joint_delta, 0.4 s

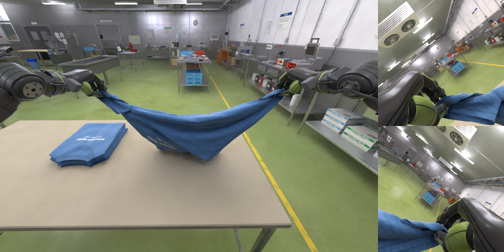R joints 109 65 -86 91 -108 40 -154, 632 -340 1181, 59 10 -80, 79 14 60, 0, tips 17 45 121, 23 59 125, 4 58 124, -13 53 122, -28 56 110. L joints 91 63 -63 93 64 -49 25, 629 328 1177, 59 -9 -80, -79 14 -59, 0, tips 19 -46 121, 23 -61 126, 5 -58 125, -12 -53 121, -27 -55 109. Torso joints 364. Base. Head 0 31. Camera 113 0 1356, 85 0 -52, 0 -100 0

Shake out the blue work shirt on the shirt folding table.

R472594489642493554536500t502521489i497482493m500493497r500500500l500500500 L451591495631521458547500t500479489i497519492m500508496r500500500l500500500 B500500500
